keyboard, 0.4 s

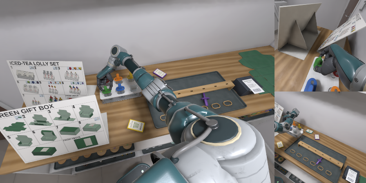R -188 585 438, 6 90 -43, -98 -4 -20, 21, tips 15 22 125, 16 72 126, 7 44 74, -10 41 65, -21 40 59. Base. Head -34 54. Camera 1590, 0 82 58, 100 0 0

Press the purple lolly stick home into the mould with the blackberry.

> d5 r47 w3 e1 x1 ring 0 -1 1
